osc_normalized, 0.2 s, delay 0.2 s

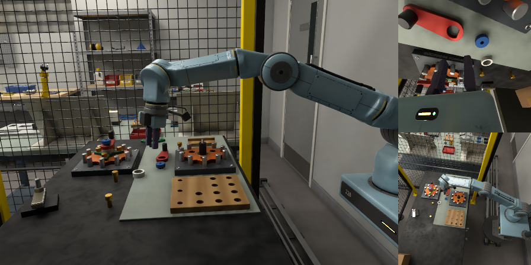R 775 -70 62, 12 7 -99, -53 85 0, 32. Base. Camera 683 739 318, -5 -96 -27, -100 6 -3

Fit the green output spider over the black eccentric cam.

[0.000, 0.000, 0.000, 0.000, 0.000, 0.000, 0.10, -0.001, -0.340, 0.001]
